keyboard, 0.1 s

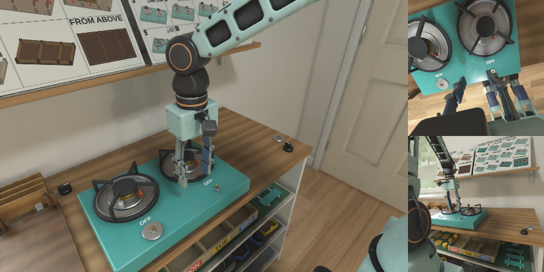R -31 374 427, -1 100 0, 77 1 64, 60. Base. Camera 1291, -1 53 85, 100 2 0

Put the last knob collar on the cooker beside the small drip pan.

> d15 r2 w18
